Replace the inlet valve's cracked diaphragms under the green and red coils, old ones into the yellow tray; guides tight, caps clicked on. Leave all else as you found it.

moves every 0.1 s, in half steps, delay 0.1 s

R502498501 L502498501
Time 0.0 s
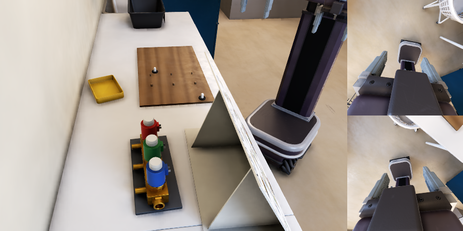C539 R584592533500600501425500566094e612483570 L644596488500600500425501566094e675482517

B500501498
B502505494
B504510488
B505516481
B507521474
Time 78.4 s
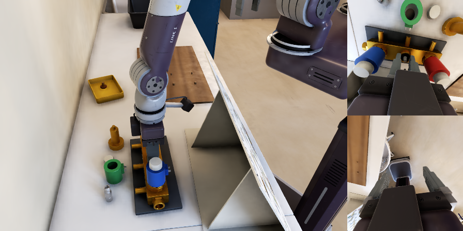C539 R579592537501600500578499563094e612483503 L487627367500600500483500599024e515505380

L473456473500500500506
L453464454
L436476442
L429488435
L429494435
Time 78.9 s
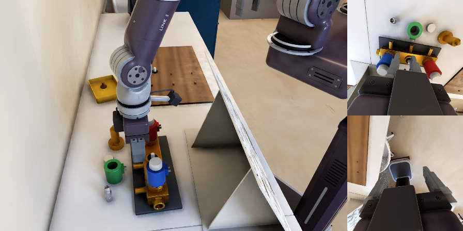C539 R579592537501600500578499563094e612483503 L476619356501600500483500599030e514507376

L440500445500500502500
L453506456
L471512470
L486514484
L496510496
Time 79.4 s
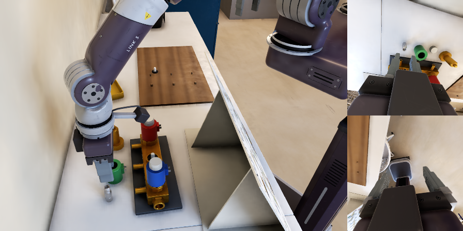C539 R579592537501600500578499563094e612483503 L463621344501600500483500599030e510518371

hold
L502498500
hold
hold
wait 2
L502520500
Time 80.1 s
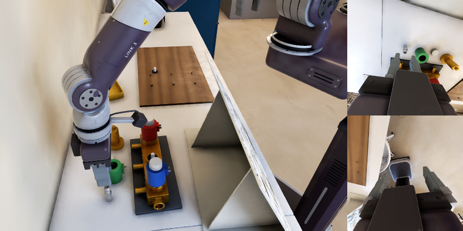C539 R579592537501600500578499563094e612483503 L463621344500600500483500599030e510519371

L502544500
L500568500
L500576498
L502564498
L502540498
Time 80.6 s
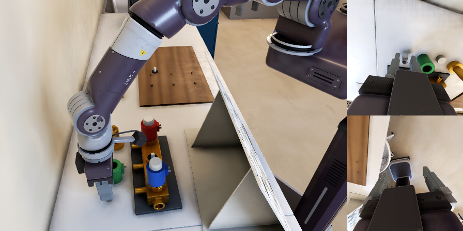C539 R579592537501600500578499563094e612483503 L463638344501600500483500599030e507532370

L502516500
hold
hold
hold
L502498500500500500481
hold
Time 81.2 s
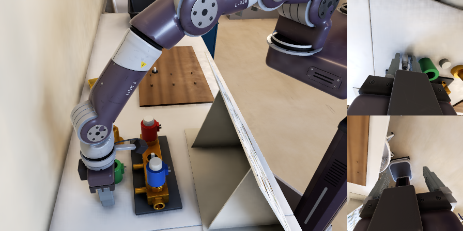C539 R579592537501600500578499563094e612483503 L463640344500600500483500599030e507535370

hold
hold
hold
L502498498500500502493
hold
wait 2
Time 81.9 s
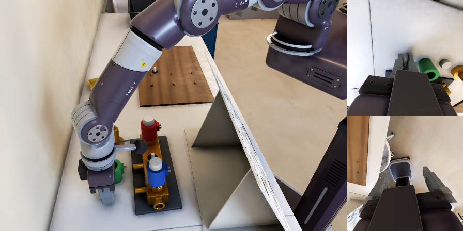C539 R579592537501600500578499563094e612483503 L463640344500600500483500599016e507534369

L504480500
L506462503
L509436507
L517418512
L529410524
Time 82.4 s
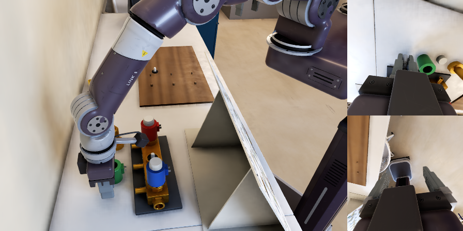C539 R579592537501600500578499563094e612483503 L463631345499600499483500599016e509523371

L544416537
L558432551
L570452558
L575472563
L573488561
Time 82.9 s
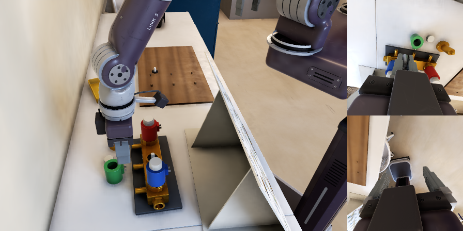C539 R579592537501600500578499563094e612483503 L476614357499600499483501599016e518501378

L561500549
L544510535
L526526521
L515542510500500498500
L506536503
